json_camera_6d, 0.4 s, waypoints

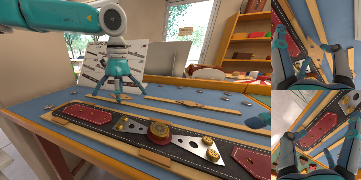R 272 76 113, 0 92 38, 36 -36 86, 68, tips 0 -41 123, 96 0 109, 0 41 123, -96 0 108. L -55 19 326, 0 92 39, -5 -39 92, 39, tips 0 25 123, 89 0 113, 0 -28 123, -89 0 114. Base. Camera 1058, 0 -92 -38
{"right": {"position": [0.272, 0.076, 0.113], "rotation": [-0.933, -0.139, 0.331, 0.359, -0.357, 0.862], "gripper": 0.068, "thumb": [0.000, -0.041, 0.123], "index": [0.096, 0.000, 0.109], "middle": [0.000, 0.041, 0.123], "ring": [-0.096, 0.000, 0.108]}, "left": {"position": [-0.055, 0.019, 0.326], "rotation": [-0.999, 0.021, -0.042, -0.047, -0.389, 0.920], "gripper": 0.039, "thumb": [0.000, 0.025, 0.123], "index": [0.089, 0.000, 0.113], "middle": [0.000, -0.028, 0.123], "ring": [-0.089, 0.000, 0.114]}, "base": [0.000, 0.000, 0.000]}

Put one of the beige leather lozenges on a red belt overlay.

{"right": {"position": [0.272, 0.076, 0.112], "rotation": [-0.933, -0.138, 0.331, 0.359, -0.358, 0.862], "gripper": 0.068, "thumb": [0.000, -0.041, 0.123], "index": [0.096, 0.000, 0.109], "middle": [0.000, 0.041, 0.123], "ring": [-0.097, 0.000, 0.108]}, "left": {"position": [-0.138, 0.032, 0.290], "rotation": [-0.999, 0.017, -0.043, -0.046, -0.383, 0.922], "gripper": 0.024, "thumb": [0.000, 0.022, 0.123], "index": [0.089, 0.000, 0.113], "middle": [0.000, -0.024, 0.123], "ring": [-0.090, 0.000, 0.113]}, "base": [0.000, 0.000, 0.000]}
